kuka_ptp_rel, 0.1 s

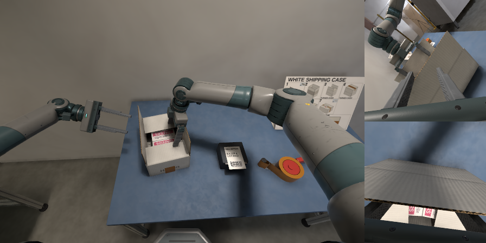R joints 71 15 -89 86 78 -75 -32, 593 46 908, -5 20 -98, -98 -22 0, 128. L joints 45 57 -61 83 144 -68 41, 566 239 1007, -6 -95 -29, -73 24 -64, 58. Torso joints 825. Base. Head 0 50. Camera 132 2 1546, 64 0 -77, 0 -100 0

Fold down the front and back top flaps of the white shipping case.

R: PTP_REL {A1 0.05, A2 0.00, A3 0.02, A4 0.03, A5 0.04, A6 -0.04, A7 0.02}
R: GRIP(128.0)
L: PTP_REL {A1 -1.10, A2 -0.08, A3 0.36, A4 -0.24, A5 1.72, A6 0.60, A7 1.82}
L: GRIP(62.0)
